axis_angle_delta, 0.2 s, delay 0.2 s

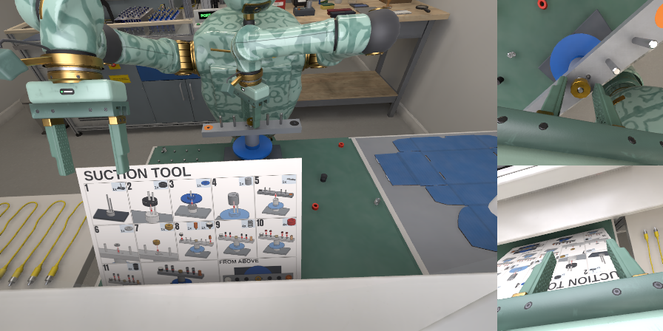R 722 -246 335, 50 -2 -87, -1 -100 2, 75. L 376 -6 174, 0 0 -100, -81 -58 0, 39. Base. Camera 986 -5 577, -72 -2 -70, 2 100 -5

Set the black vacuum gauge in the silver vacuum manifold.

right position: -3.2 -0.9 0.5; rotation: 0.01 0.74 0.68 2.2
left position: 0.5 1.6 3.0; rotation: 0.00 0.02 1.00 4.5
base: 0.0 0.0 0.0
